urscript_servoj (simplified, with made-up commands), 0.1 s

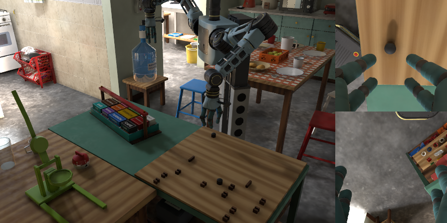R joints -14 129 30 118 -52 82 130, 385 -260 305, 0 0 -100, 0 100 0, 112, tips 19 -66 131, 19 66 131, -19 66 131, -19 -66 131. L joints 38 128 -76 124 -79 49 37, 219 515 85, 0 0 -100, 76 65 0, 38, tips 19 27 131, 19 -27 131, -19 -27 131, -19 27 131. Torso joints 732. Base. Camera 634 1721 779, -15 -88 -45, -98 18 -2
right: servoj([-0.2450, 2.2487, 0.5186, 2.0618, -0.9004, 1.4280, 2.2752])
right: rq_move(0)
right: set_thumb([0.019, -0.066, 0.131])
right: set_index([0.019, 0.066, 0.131])
right: set_middle([-0.019, 0.066, 0.131])
right: set_ring([-0.019, -0.066, 0.131])
left: servoj([0.6568, 2.2314, -1.3269, 2.1624, -1.3817, 0.8581, 0.6449])
left: rq_move(169)
left: set_thumb([0.019, 0.027, 0.131])
left: set_index([0.019, -0.027, 0.131])
left: set_middle([-0.019, -0.027, 0.131])
left: set_ring([-0.019, 0.027, 0.131])
set_torso([0.732])
set_base([0.000, 0.000, 0.0000])

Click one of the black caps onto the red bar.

left: servoj([0.6435, 2.2070, -1.3391, 2.1566, -1.4061, 0.8346, 0.6659])
left: rq_move(177)
left: set_thumb([0.019, 0.024, 0.131])
left: set_index([0.019, -0.024, 0.131])
left: set_middle([-0.019, -0.024, 0.131])
left: set_ring([-0.019, 0.024, 0.131])
